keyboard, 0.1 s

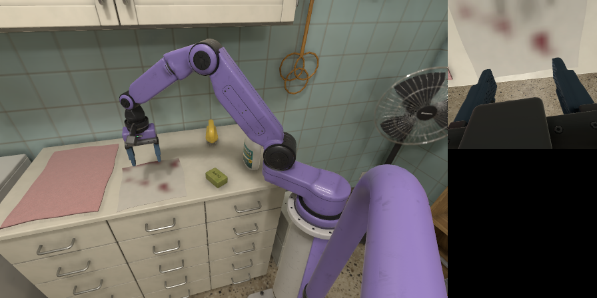R -267 449 588, -1 100 1, 95 0 31, 72. Camera 1444, 0 57 82, 100 0 0

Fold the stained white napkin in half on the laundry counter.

> a3 f16 w9 l1
